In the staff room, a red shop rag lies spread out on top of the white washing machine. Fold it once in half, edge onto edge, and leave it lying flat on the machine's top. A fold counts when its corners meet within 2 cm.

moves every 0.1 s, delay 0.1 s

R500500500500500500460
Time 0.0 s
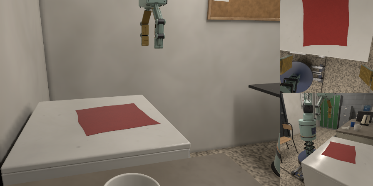C516 R511512488500600500476500597176e593351454

R496508498500499500460
R490521495500498500460
R483535492500498500460
R480542490500498500460
R480545489500498501460
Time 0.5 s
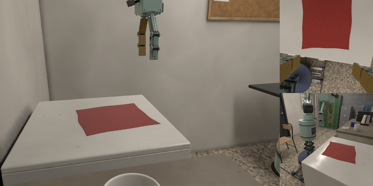C516 R506522486501600500474500597137e586354455

R480548489500497501460
R482548491500497501460
R483548491500497501460
R485549492500498502468
R487550493500498502500
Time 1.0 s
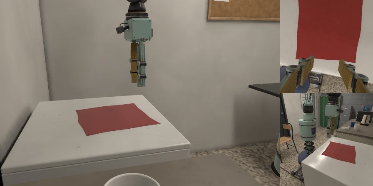C516 R496547480502600500469501595065e565368458

R489548495500498502500
R492544495500497502500
R495537497500497502500
R498529498500497501500
R499518499
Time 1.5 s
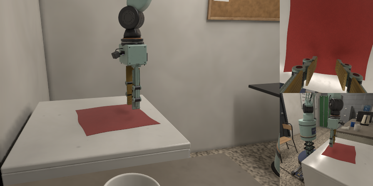C516 R491570478501600500465500594055e548383461

R500507500
hold
R500500500500500501500
R500500500
hold
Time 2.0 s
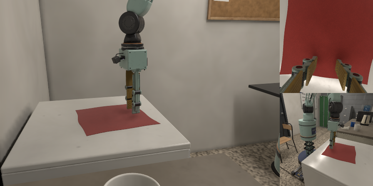C516 R491574478500600500464500593055e545386462

R500502500
R500508499
R500512499
R500512499
R500509500
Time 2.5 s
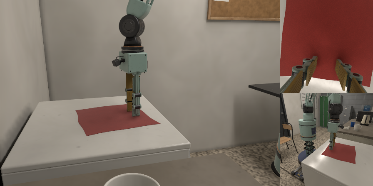C516 R491577478500600500464500593055e544387462

R500509500
R505507506500501500500
R511505514500503500500
R519504524500505501500
R524503530500507501500
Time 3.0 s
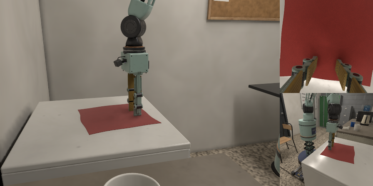C516 R494577481501600500467500594055e544387464

R527503533500507500500
R526503533500507500500
R524502531500507500500
R522502527501506499500
R515502518501504499500
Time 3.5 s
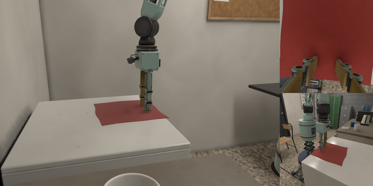C516 R507577497499600499479501598055e551385476

R507502508
hold
hold
hold
hold
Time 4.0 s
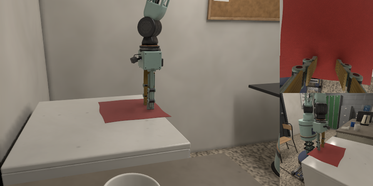C516 R509577500500600500481500598055e553385479

hold
R501501501499501500500
R502497502495504502500
R504491503491508503500
R505487504488511505500
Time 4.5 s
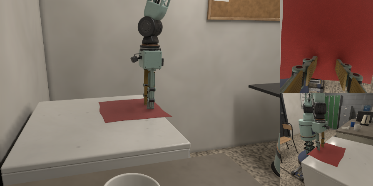C516 R510576501498600496485504599055e554384480

R505487504486512505500
R507489508485513506500
R508490514485513506500
R510492522485514506500
R511493528484513506500
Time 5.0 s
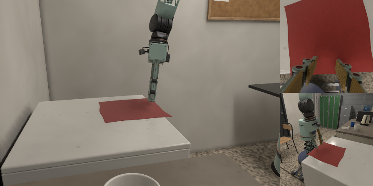C516 R514570505486596475506526597055e565382494

R512495531484513507500
R512496531485513507500
R512498526485514506500
R512500519485514506500
R512502512486513506500
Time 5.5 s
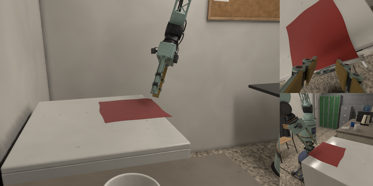C516 R520568519468584457524551582055e578388517

R511504507486513506500
R511505504486513506500
R510507503485513506500
R508508502485513506500
R506509502486513506500
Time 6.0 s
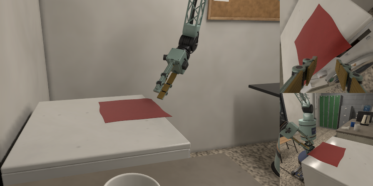C516 R525570522448567448534573560055e587399535

R505511500486513506500
R503513500485513506500
R501515500485513506500
R501514499486514506500
R498512497486514506500
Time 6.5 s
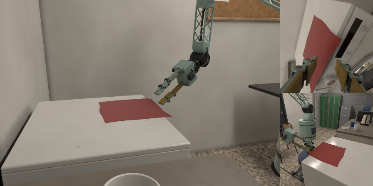C516 R527577523429548447537588530055e593417553

R493509497486513506500
R486506495489510505500
R479503492494505503500
R481501493
R490501497
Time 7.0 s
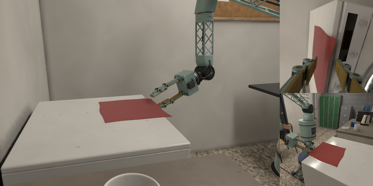C516 R520580520418533453533594508055e590434561

R499500500
R500500500
hold
R500500500500500500460
R500500500500500499460
R500500500500500500460
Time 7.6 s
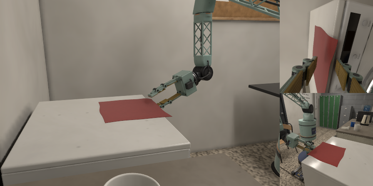C516 R519580520418533453533594508055e588435560

hold
R500500500500500500460
R500500500500500500471
hold
hold
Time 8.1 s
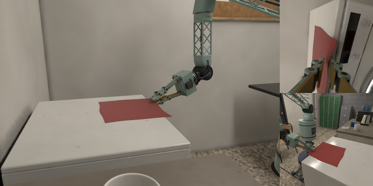C516 R519580520418533453533594508012e588434560

hold
hold
R499498499501500495500
R497493499503500487500
R496490498505500481500
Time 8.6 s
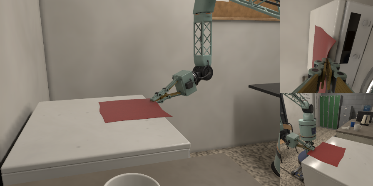C516 R519580520418534453534594508001e588433559

R495490498507500478500
R494491499507500478500
R494492498506499479500
R494493499506499479500
R493494499506500479500
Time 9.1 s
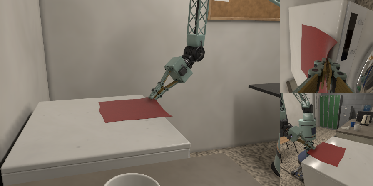C516 R517575519435563457564576515001e583406538

R493494498506500479500
R493494497506500480500
R492495498506500481500
R492495498506500482500
R492495498505499483500
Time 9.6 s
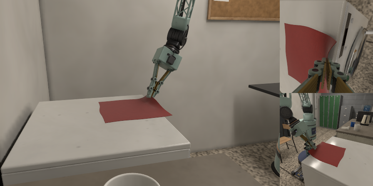C516 R513572518461585463585548520001e575391517

R491494498505499484500
R491495497505500484500
R490494496505500483500
R488493496505500482500
R486493496505499481500
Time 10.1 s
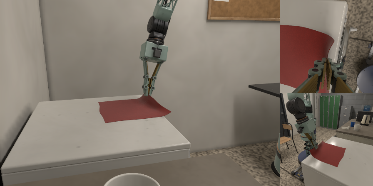C516 R508569517487595470595520523001e566388504

R483493495505499481500
R480494494505500480500
R476495493506500479500
R472499492506499479500
R468501491506499479500
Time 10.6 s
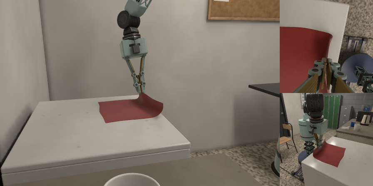C516 R498565515520595478596485523001e549396493

R464503490505500481500
R462504488503500487500
R461505488501499493500
R461505488
R460508488
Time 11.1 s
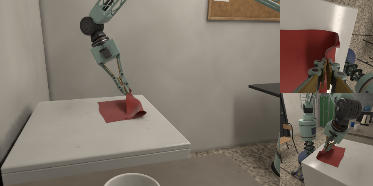C516 R479565510546588485588458521001e527420485

R463511489
R465514490
R470514491
R475513493
R483510494
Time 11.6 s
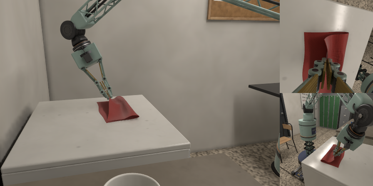C516 R460570505546587485588457521001e517438481

R489507496
R495504498
hold
hold
hold
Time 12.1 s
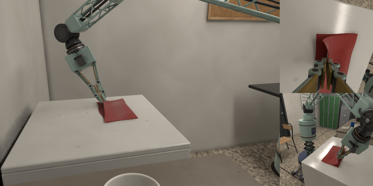C516 R454573504546588485588458522001e514444480

hold
hold
R500500500500500499500
R500500500500500499540
R500499500500500500540
R499497500500500500540
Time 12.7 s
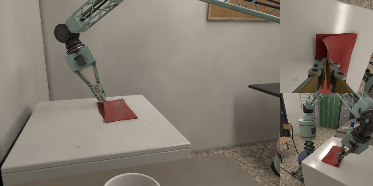C516 R454573504546588485588458522001e514444480

R497492501500500500540
R495488502501500501540
R493478503502499507540
R492470504503499513540
R497462504504499515540
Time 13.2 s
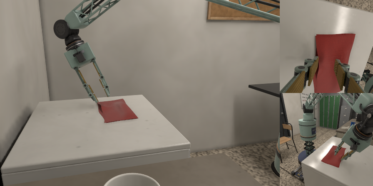C516 R452568505543589486589461522055e516439480

R502460503504499514540
R506459502504498513540
R511460501504498513540
R515462501504498513540
R518466500504499513540
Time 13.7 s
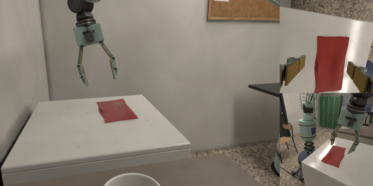C516 R454548506520598494596482522126e533406475

R518470500504499514535
R514480499503499511500
hold
R500500500
hold
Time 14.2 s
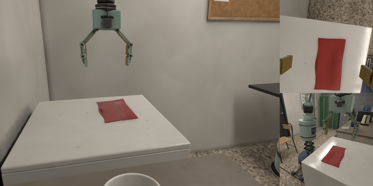C516 R461535506498600500597502523176e552382470

hold
hold
hold
hold
hold
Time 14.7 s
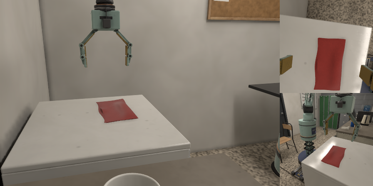C516 R461535506500600500597500523176e551383470

hold
hold
hold
hold
hold
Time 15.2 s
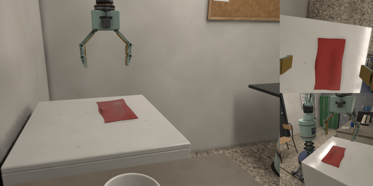C516 R461535506500600500597500523176e551383470

hold
hold
hold
hold
hold
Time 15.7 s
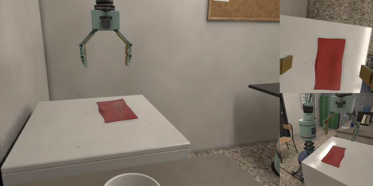C516 R461535506500600500597500523176e551383470

done
